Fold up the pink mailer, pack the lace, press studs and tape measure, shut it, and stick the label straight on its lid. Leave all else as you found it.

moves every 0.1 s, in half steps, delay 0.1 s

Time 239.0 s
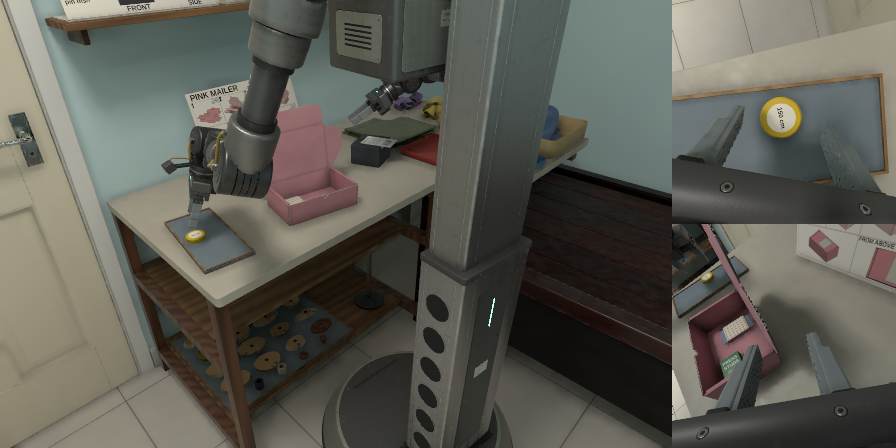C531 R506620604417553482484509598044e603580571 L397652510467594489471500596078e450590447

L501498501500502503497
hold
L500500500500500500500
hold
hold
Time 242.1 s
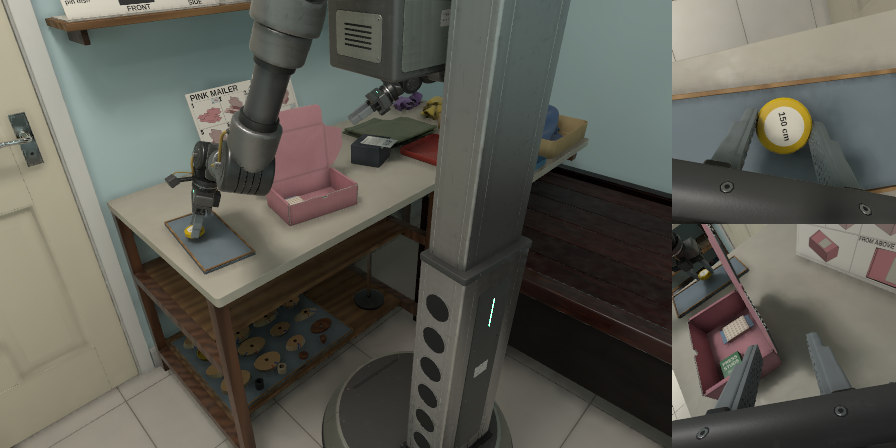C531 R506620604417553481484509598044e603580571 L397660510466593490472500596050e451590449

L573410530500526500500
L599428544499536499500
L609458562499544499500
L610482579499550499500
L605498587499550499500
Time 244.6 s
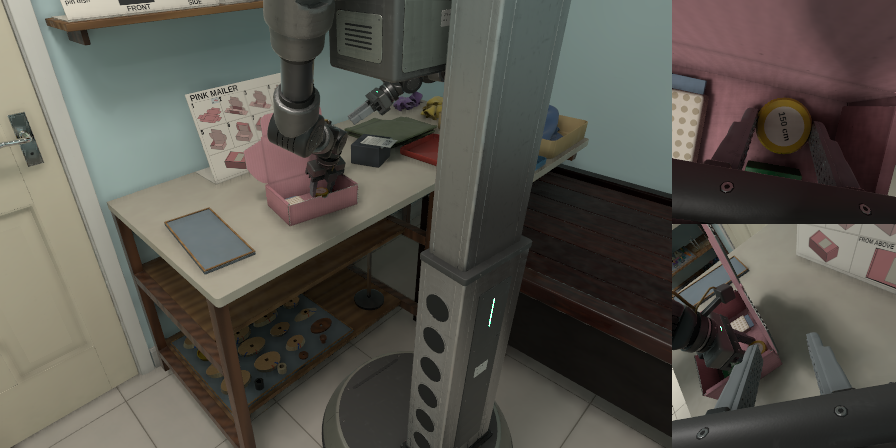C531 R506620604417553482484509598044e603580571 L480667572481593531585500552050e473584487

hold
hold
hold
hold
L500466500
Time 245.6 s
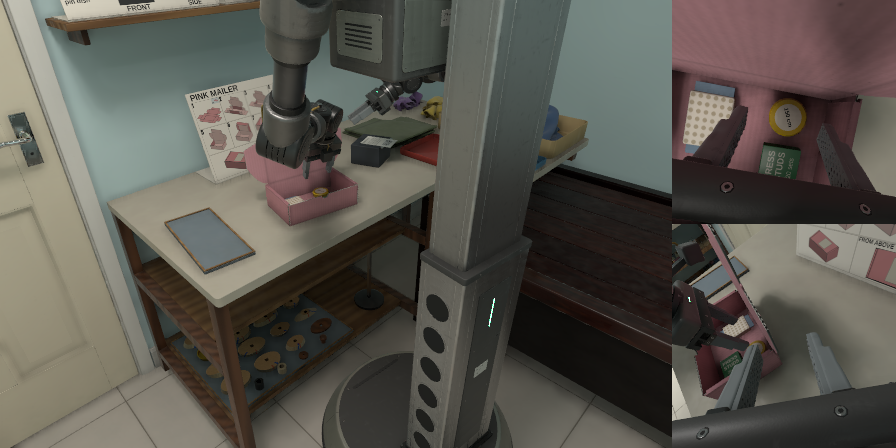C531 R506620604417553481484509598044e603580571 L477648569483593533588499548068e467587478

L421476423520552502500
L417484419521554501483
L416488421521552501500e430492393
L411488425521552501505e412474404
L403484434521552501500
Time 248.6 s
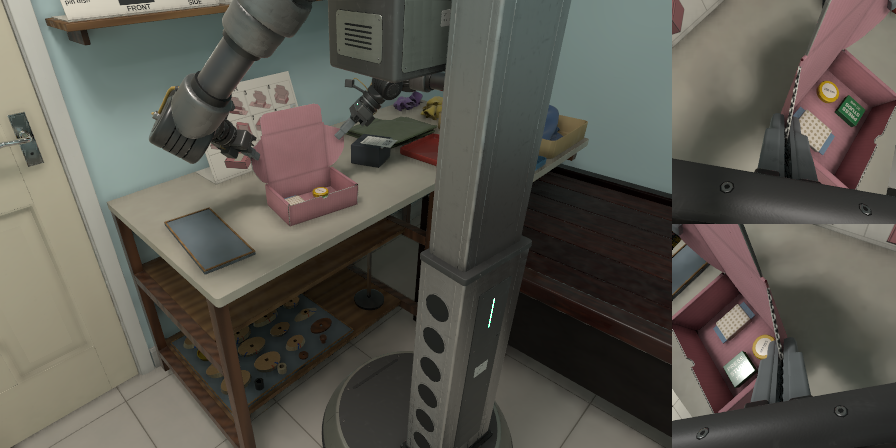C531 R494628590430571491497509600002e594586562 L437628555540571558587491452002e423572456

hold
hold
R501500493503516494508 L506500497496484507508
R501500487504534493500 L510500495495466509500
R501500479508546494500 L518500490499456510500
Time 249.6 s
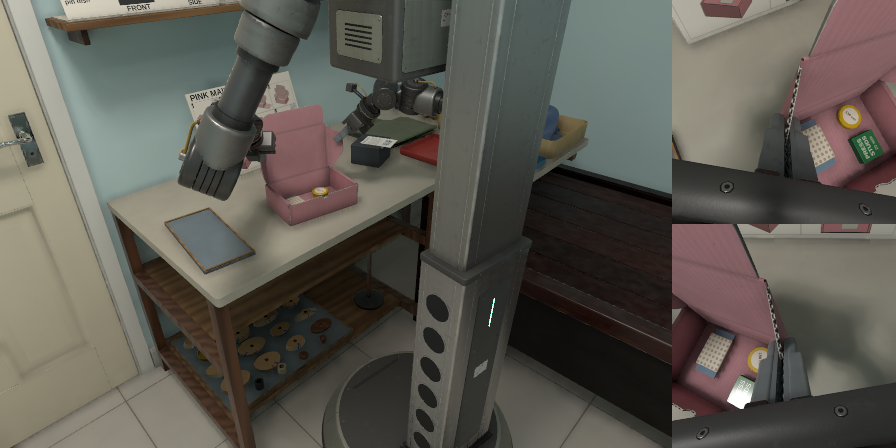C531 R494628584438570534549500587002e597596530 L442629551498571571600500503003e442587437

R499506475513536510500 L524504492516466507500e602540462
R498508473516538512500 L525506491519464507500e625540469
R499512469517542516500 L528510488523458508500
R502516469519542518500 L528512485526458508500
R503518470519538521500 L526516484529462508500
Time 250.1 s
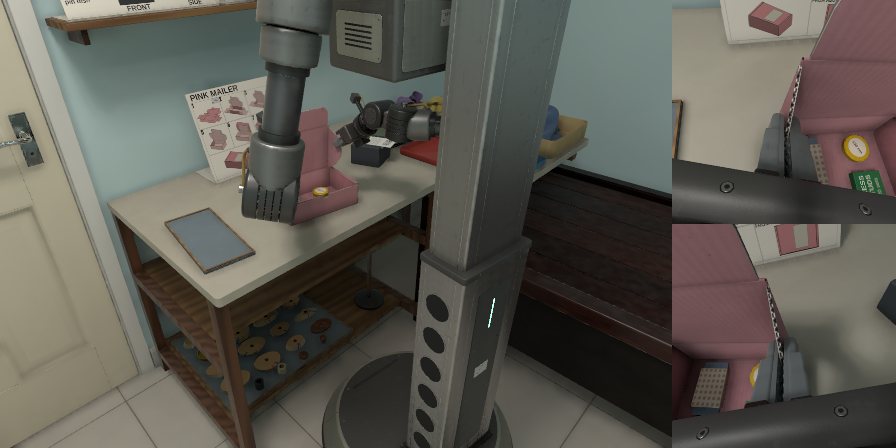C531 R495631577448556564577498564002e590596509 L448631548467557575592503538003e472595430

R505518474522530521500 L524518484530468509500
R506520476523518522500 L521518484530478512500
R509522478523510519500 L516522483529488513500
R511524480526504516500 L514524483529496513500
R509524484525502515500 L511524486526500513500
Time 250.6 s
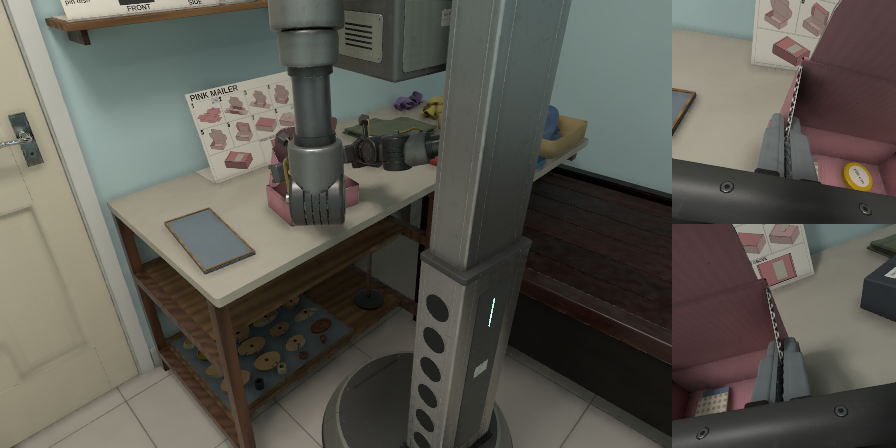C531 R496635572452534581586501551002e587595499 L452635544449534579584499554003e486596429

R507522487523500513500 L508524488523502513500
R505520489520500511500 L507522490519502512500
R504518493517500508500 L505520491516502509500
R503512494511500505500 L504516496511500505500
R500506497 L503510497506500503500
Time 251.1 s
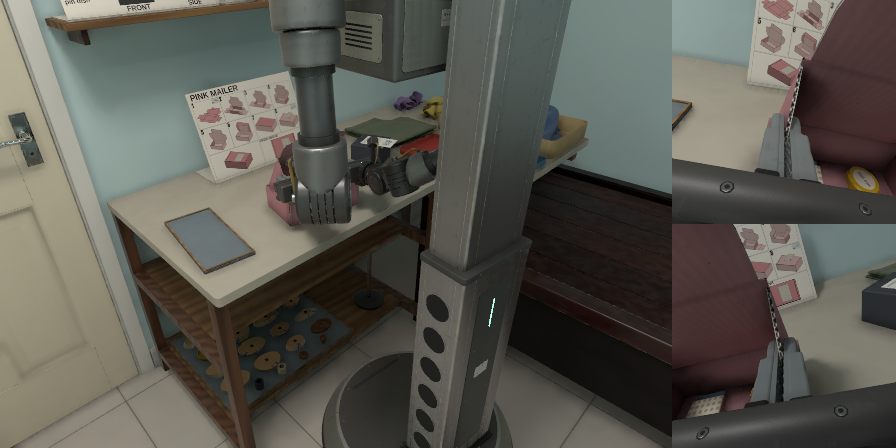C531 R498640568449512585586501551002e584594498 L454639541447512584585499553003e489596430

R499502499500500500500
hold
hold
L504502496497500497514
L511500486496498496513
R499500501 L523494464
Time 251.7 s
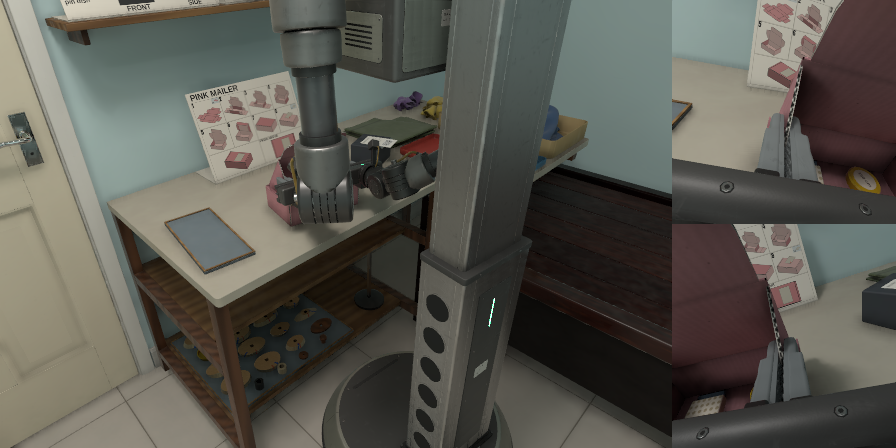C531 R498640568449511585586502551002e583594498 L455640540447512584584499554016e491596430

L529488445499502501500
L518482451505520510500
L501478473512540517505
L481476488516552521500
L474474495518556522507
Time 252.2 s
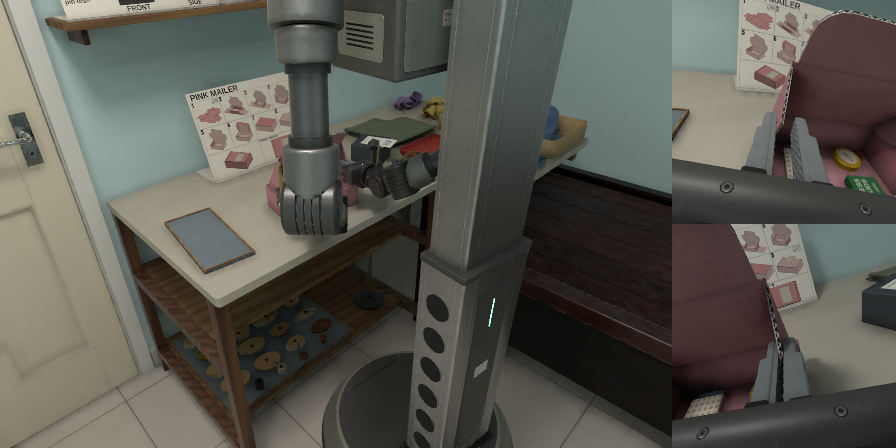C531 R498640568449511585586501551002e583594498 L458636531462504592593504538016e484594417

L472474495518556525500
L474472495518556525500
L479472494516556524500
L479474494518556525504
L484474496518556525500
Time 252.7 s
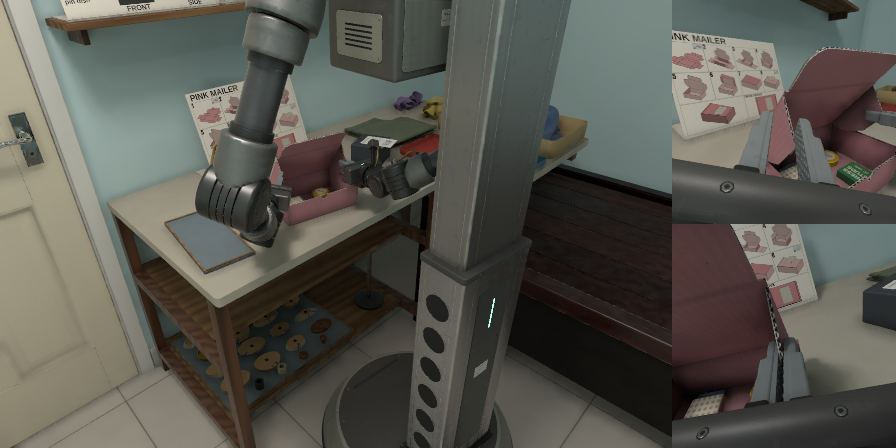C531 R498640568449511585586501551002e583594498 L452629529511487598597522492027e453587416

L490474502516556524500
L499476507516556524500
L503476511518556525505
L506476511518556525500
L509476511516556524500
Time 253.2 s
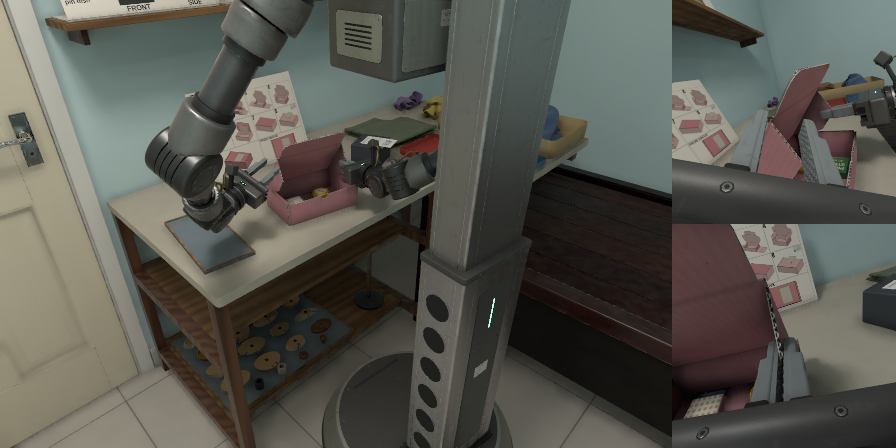C531 R498640568449511585586501551002e583594498 L452622530564480574572548450032e426576437

L510478512516556524500
L510480515516552524500
L519482521510536518500
L530486523505520510505
L536490520
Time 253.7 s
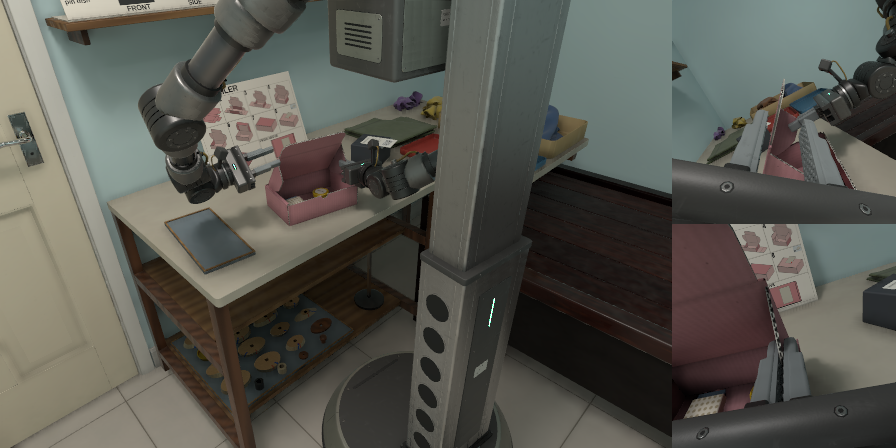C531 R498640568449511585586501551002e583594498 L455618533588486545543563435032e419567458

L533492517501504501492
L526498513
L519498509500500500474
L510500504
L503500503
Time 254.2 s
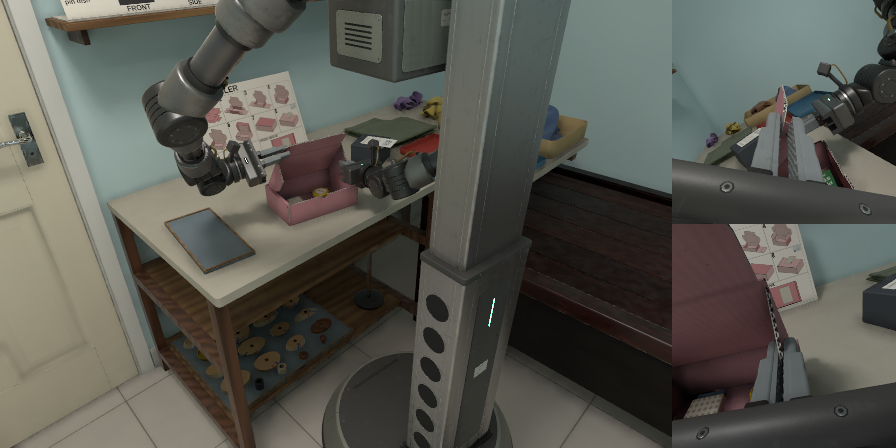C531 R498640568449511585586501551002e583594498 L462617537589487543541564435006e419566462

hold
L500500500500500500494
hold
L501502499
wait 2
R503498497499498499514
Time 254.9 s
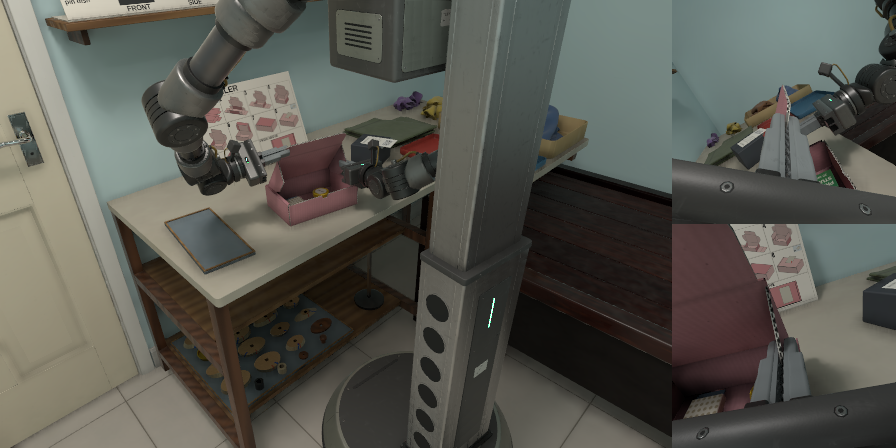C531 R498640568449511585586501551002e583594498 L462616537589487543541564435002e419566462

R507496490496498499513
R523492472494498497500
R537490461489496498510
R542494485469488498500
R536498520449482499503
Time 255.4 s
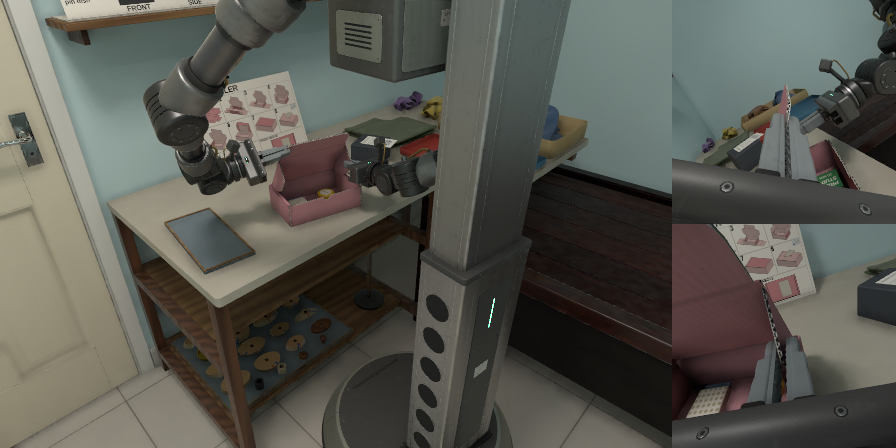C531 R504639563446522581584505554013e596594496 L463616537590486542540564434002e419566462

R520498552440478496500
R515498566439478492496
R504494575439480492500
R497494579440484490492e529498651
R490496575443488490500e510486677
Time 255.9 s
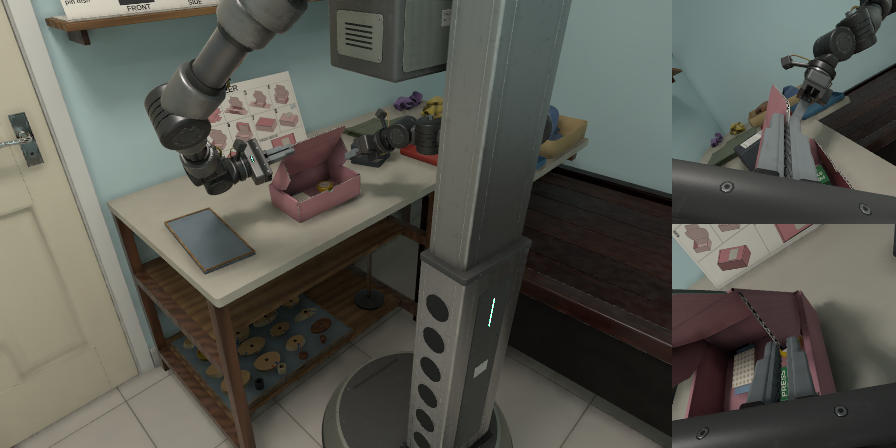C531 R502636572432556547570533563007e610594514 L465616539588486545543564436004e420568461

R484500573444490489500e489470693
R474508560443490488500e450464673
R459512549440488488500e409464640
R447514533437486488500
R440510523437486488500
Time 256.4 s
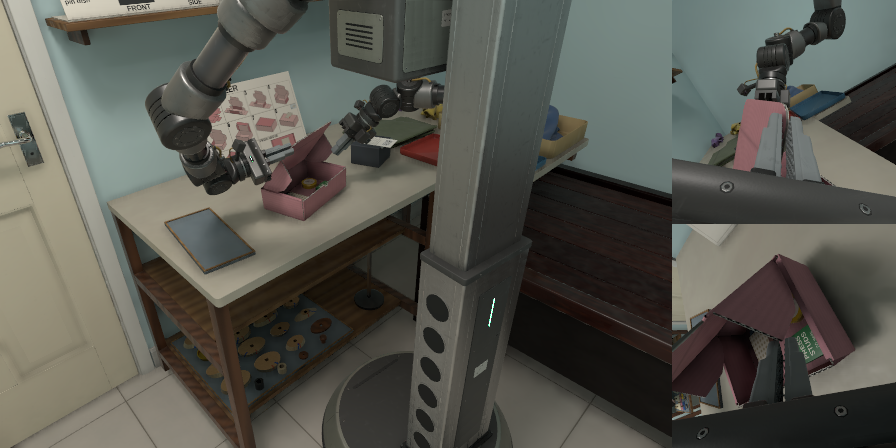C531 R491638582432573501563557552000e601589556 L464616539588485545543564436006e420568461

R442508492457488487500 L497506486510506510500
R506498500504502501500 L500500500500500500500
R530496503
hold
R501496501501500501500
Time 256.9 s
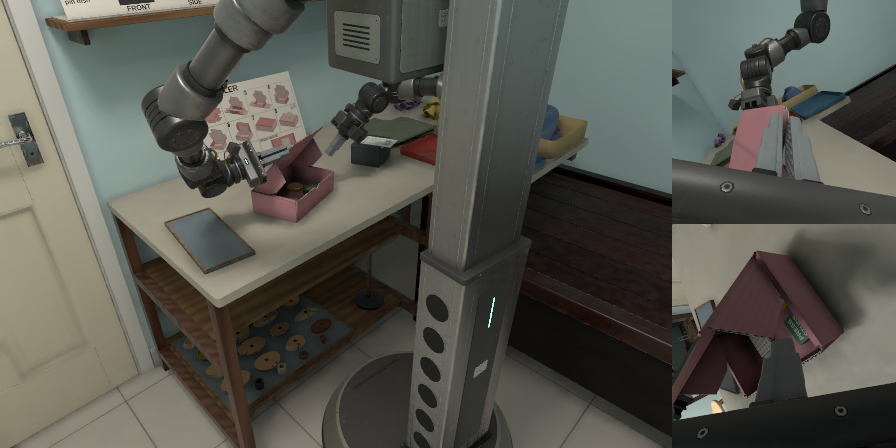C531 R487638583434574488563563546000e589585565 L462616538588485545544565437005e419568460

hold
R494504503501500499514
R504502498517502499509 L500502500
R515500492537504499515
R521502489551504498500
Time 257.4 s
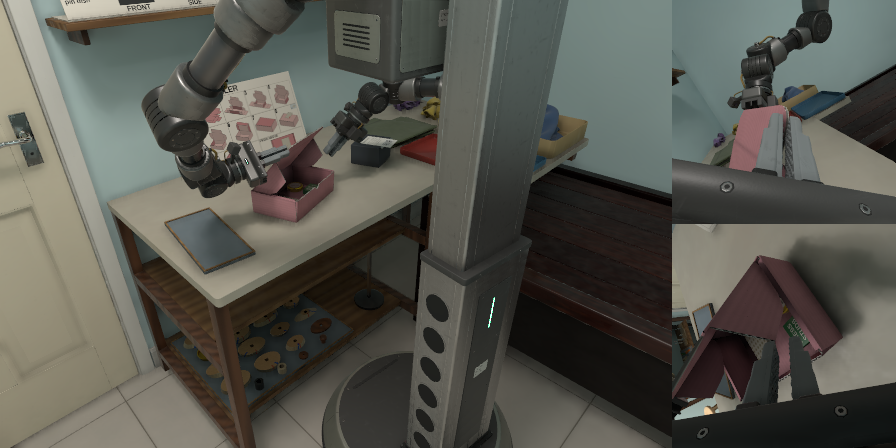C531 R488639583435576498564556553009e593587561 L462617538588485545544564437005e419568460

R518500490554504498510
R511502491551502504500
R504500496548500513503
R500498497547496520500
R499496499547492525504
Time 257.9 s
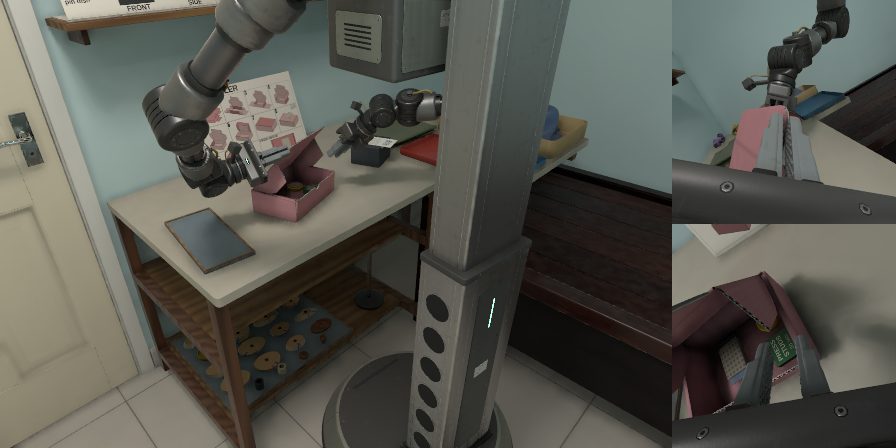C531 R490639581431567528562534571022e603590551 L462616538588485545544564437005e420568460

R497496500548490528500
R497496500548492528504
R494496497546492527500
R494494497546490527503
R496494496545490528500
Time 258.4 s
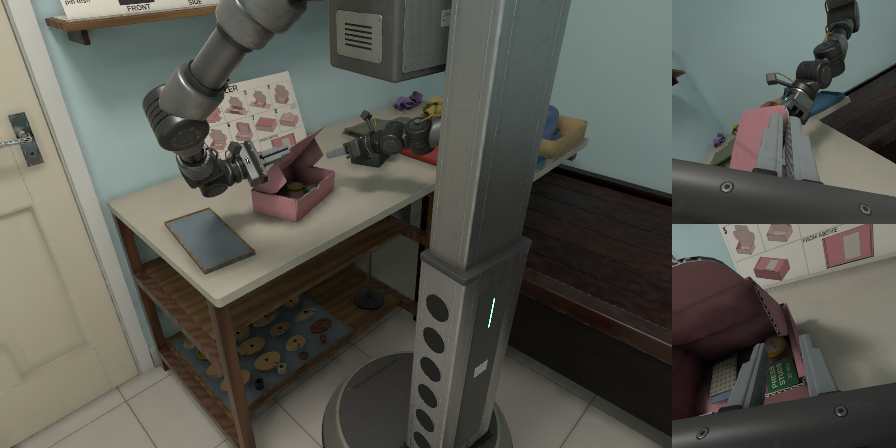C531 R489638580416534543549514586033e606592542 L462616538588485545544565437005e419568460

R497494494543490527500
R482498502530494517500
R462500514513498510500
R451500523503500503500
R454504523
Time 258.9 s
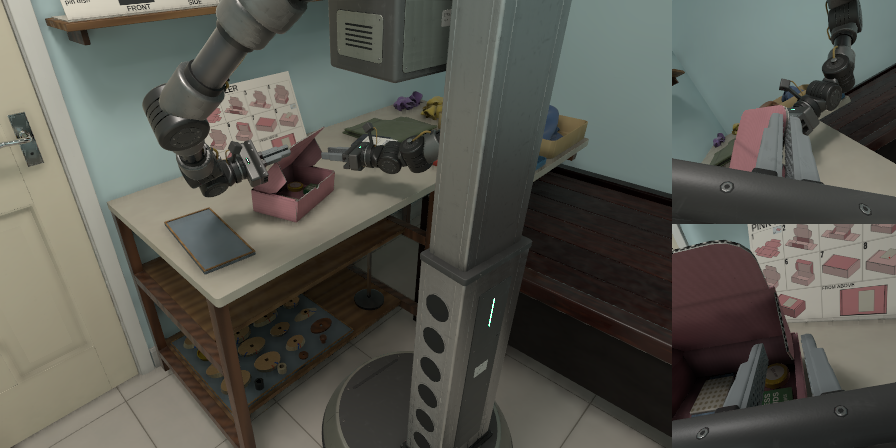C531 R484637582410508543543499590033e598594540 L462616538588485545544565437005e419568460

R464504518
R472502512499500499490
R483500509
R492500506500500500466
R497502503
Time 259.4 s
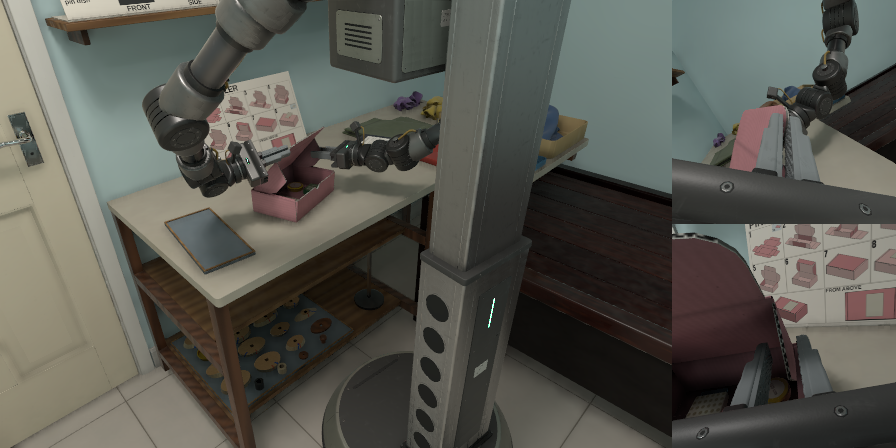C531 R476638586410509543543499590011e588594542 L462616538588485545544565437005e420568460

hold
R499498499
hold
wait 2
R504500498500502500507
R511500497500506500500
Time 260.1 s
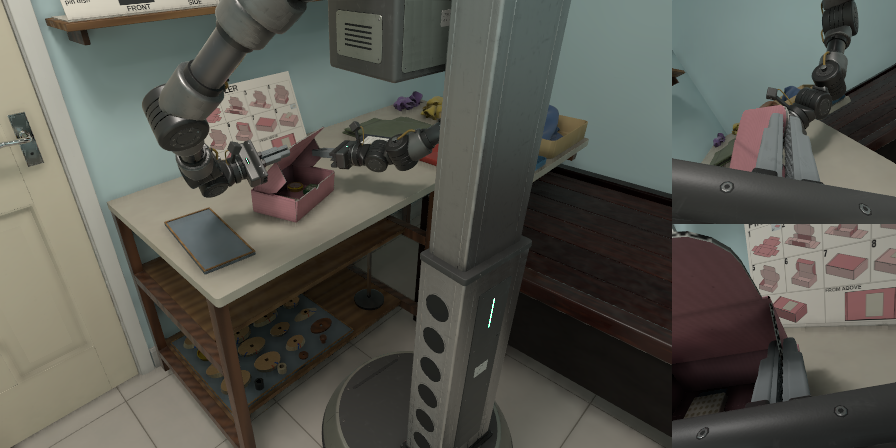C531 R476638586410509543543499590002e588594542 L462616538588485545544564437005e419568460

R521502492499512499500e511504480
R531502488499518499500e515506470
R538502483499522499500
R539502482500524497500
R542504479500524497500
